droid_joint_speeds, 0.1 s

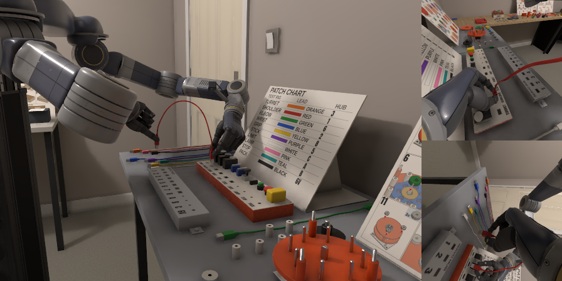R joints 34 70 -112 135 16 -48 -5, 309 56 117, 69 26 -67, -35 94 0, 3, tips 16 34 124, 16 59 125, 6 44 65, -10 43 58, -21 41 52. L joints 30 70 -84 60 119 -77 -36, 484 49 73, -54 -20 -82, -35 94 0, 2, tips 15 -35 124, 16 -59 125, 7 -45 63, -10 -43 56, -22 -42 51. Torso joints 515. Base. Camera 474 -865 316, 0 98 -22, 100 0 0

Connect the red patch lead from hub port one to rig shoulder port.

[0.00, 0.00, 0.00, 0.00, 0.00, 0.00, 0.00, 1.00, 0.000, 0.000, 0.000, 0.000, 0.000, 0.000, 0.000, 0.000, 0.000, 0.000, 0.000, 0.000, 0.000, 0.000, 0.000, 0.01, -0.01, 0.00, 0.00, 0.00, 0.00, -0.01, 1.00, 0.000, 0.000, 0.000, 0.000, 0.000, 0.000, 0.000, 0.000, 0.000, 0.000, 0.000, 0.000, 0.000, 0.000, 0.000, 0.000, 0.000, 0.000, 0.00]
